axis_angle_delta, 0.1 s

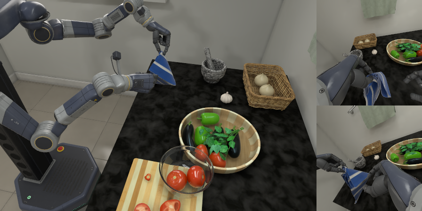R 607 135 178, 0 91 -42, 100 0 0, 14, tips 15 26 125, 15 67 126, 6 43 74, -10 40 66, -22 39 60. L 639 262 220, 15 -40 -91, -95 -31 -2, 0, tips 13 -38 123, 19 -52 125, 7 -45 63, -10 -43 56, -22 -41 51. Camera 806 -631 734, -15 72 -68, 98 21 1

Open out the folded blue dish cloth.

right position: -0.8 -0.7 -0.6; gripper: 1.8; thumb: 0.0 -0.2 0.0; index: 0.0 0.3 0.0; middle: 0.0 0.0 0.0; ring: 0.0 0.0 0.0; little: 0.0 0.0 0.0
left position: -0.6 -0.3 4.3; rotation: 0.34 -0.94 0.00 2.0; thumb: 0.4 -1.4 -0.5; index: 0.0 1.3 -0.6; middle: 0.0 0.0 0.0; ring: 0.0 0.0 0.0; little: 0.0 0.0 0.0
